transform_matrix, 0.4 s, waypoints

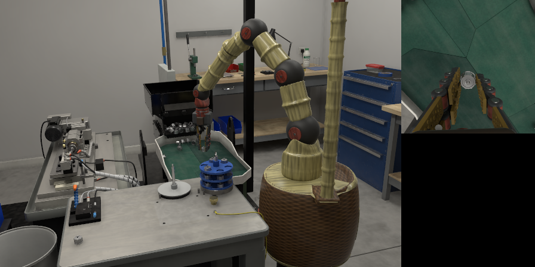R 462 -340 56, 1 -1 -100, 98 -20 1, 26. Base. Camera 275 1406 690, 11 -95 -31, -99 -10 -4
matrix: 0.198 0.980 0.007 0.462 0.980 -0.198 -0.008 -0.340 -0.007 0.008 -1.000 0.056; gripper: 0.026
base: 0.000 0.000 0.000

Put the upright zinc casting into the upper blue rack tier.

matrix: -0.007 1.000 0.002 0.415 1.000 0.007 0.001 -0.214 0.001 0.002 -1.000 0.114; gripper: 0.000
